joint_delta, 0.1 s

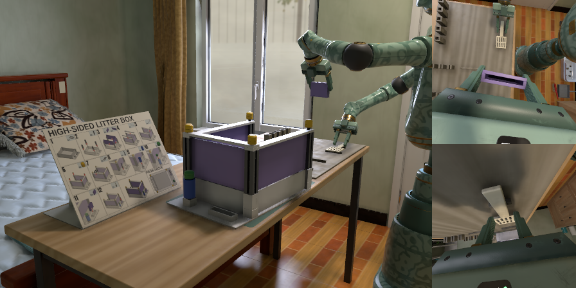R joints 54 35 -84 82 -90 44 -76, 445 -61 819, 2 71 -71, -100 2 0, 41. L joints 87 57 -74 99 144 -101 -27, 460 218 1113, -9 -50 -86, -98 17 0, 78. Torso joints 382. Base. Camera -122 1835 1265, 55 -80 -23, -82 -57 0

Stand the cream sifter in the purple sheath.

R493490500484500495494500 L500500500500500500500490 B500500500
